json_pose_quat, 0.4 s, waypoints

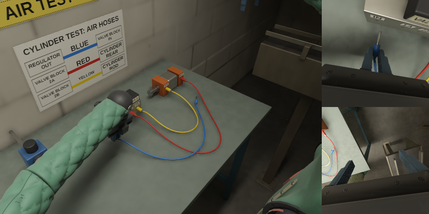R 739 -624 375, 0 1 -100, 0 -100 -1, 110. L 717 204 59, 26 3 -97, 12 -99 0, 14. Camera 102 510 783, 57 -50 -65, -66 -75 0
{"right": {"position": [0.739, -0.624, 0.375], "rotation": [0.003, -1.000, 0.000, -0.001], "gripper": 0.110}, "left": {"position": [0.717, 0.204, 0.059], "rotation": [0.009, -0.989, -0.061, -0.131], "gripper": 0.014}}

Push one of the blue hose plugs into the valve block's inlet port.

{"right": {"position": [0.739, -0.623, 0.375], "rotation": [0.003, -1.000, 0.000, 0.000]}, "left": {"position": [0.724, 0.214, 0.053], "gripper": 0.000}}
